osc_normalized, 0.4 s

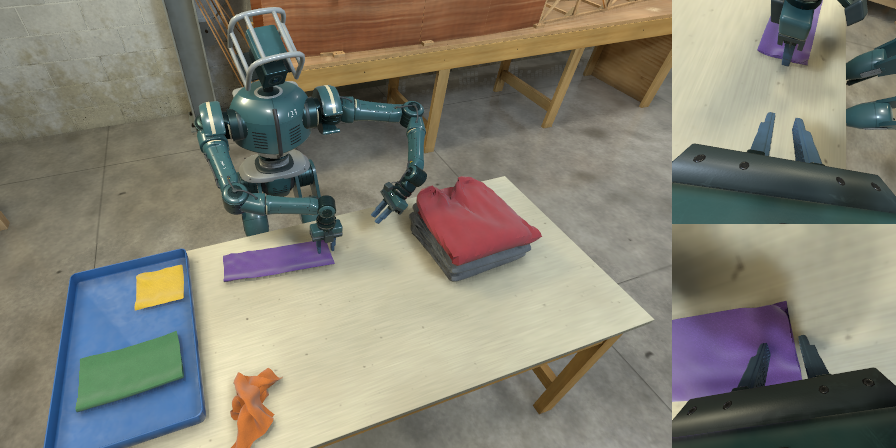R 424 88 813, 0 -3 -100, 2 100 -3, 41. L 413 290 907, 0 -64 -77, -100 0 0, 26. Base. Camera 1404 -184 1938, -68 22 -70, 30 95 0

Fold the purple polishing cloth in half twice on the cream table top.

[0.000, -0.009, 0.002, -0.008, -0.001, -0.001, 0.31, 0.000, 0.000, 0.000, 0.000, 0.000, 0.000, 0.53, 0.000, 0.000, 0.000]
